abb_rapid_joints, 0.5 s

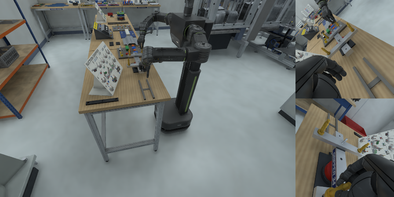R joints 67 79 -78 135 82 -48 -5, 378 -190 1040, 1 1 -100, 51 86 1, 6, tips 13 30 104, 20 48 105, 5 49 105, -9 36 47, -18 35 43. L joints 91 73 -92 87 127 -81 -80, 468 356 1092, 0 0 -100, 1 100 0, 64, tips 12 -1 105, 17 -77 105, 4 -77 105, -11 -78 102, -23 -79 90. Torso joints 813. Base. Camera 663 1138 1595, -19 -71 -67, -97 24 2
T_ROB_R: MoveAbsJ [67.1,79.3,-78.3,135.4,82.2,-47.7,-4.8], vmax, fine, tool0;
T_ROB_R: g_MoveTo 5.6;
T_ROB_R: Set_thumb [12.6,30.1,104.3];
T_ROB_R: Set_index [20.0,47.5,105.1];
T_ROB_R: Set_middle [4.6,49.0,104.7];
T_ROB_R: Set_ring [-8.5,35.8,47.0];
T_ROB_R: Set_little [-18.2,35.2,42.5];
T_ROB_L: MoveAbsJ [91.5,72.7,-92.4,86.8,126.6,-80.8,-79.9], vmax, fine, tool0;
T_ROB_L: g_MoveTo 64.1;
T_ROB_L: Set_thumb [12.5,-0.6,104.6];
T_ROB_L: Set_index [17.1,-77.5,105.2];
T_ROB_L: Set_middle [3.9,-76.9,105.5];
T_ROB_L: Set_ring [-10.9,-77.7,102.0];
T_ROB_L: Set_little [-23.3,-79.1,90.2];
Set_torso [812.7];
Set_base [0.0,0.0,0.0];

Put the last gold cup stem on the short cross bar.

T_ROB_R: MoveAbsJ [66.8,79.4,-78.5,135.3,81.9,-47.4,-5.0], vmax, fine, tool0;
T_ROB_R: g_MoveTo 0.0;
T_ROB_R: Set_thumb [13.7,41.9,100.4];
T_ROB_R: Set_index [18.5,41.1,102.6];
T_ROB_R: Set_middle [4.6,44.2,102.5];
T_ROB_R: Set_ring [-8.7,36.0,46.8];
T_ROB_R: Set_little [-17.6,34.4,43.2];
T_ROB_L: Set_thumb [12.6,-0.6,104.6];
T_ROB_L: Set_index [17.1,-77.7,105.2];
T_ROB_L: Set_middle [3.9,-77.1,105.5];
T_ROB_L: Set_ring [-10.9,-77.8,102.0];
T_ROB_L: Set_little [-23.5,-78.5,90.8];
